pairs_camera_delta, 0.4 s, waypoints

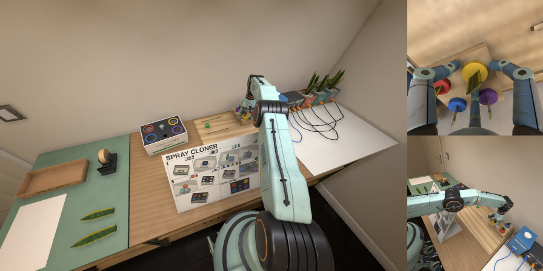R 287 -138 957, 0 64 77, -83 -43 36, 60, tips 0 -38 146, 33 19 147, -33 19 147. Base. Head -18 50. Camera 709, 0 -64 -77

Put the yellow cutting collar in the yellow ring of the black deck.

position x=+0 y=+1 z=+2 rotation rx=-0.2 ry=+0.6 rz=+0.2 grip=-11 thumb thumb_x=+0 thumb_y=+8 thumb_z=+0 index index_x=-5 index_y=-3 index_z=+0 middle middle_x=+4 middle_y=-2 middle_z=+0 | base forward=+0 left=+0 turn_left=+0.0 | head pan=+0.1 tilt=-0.1
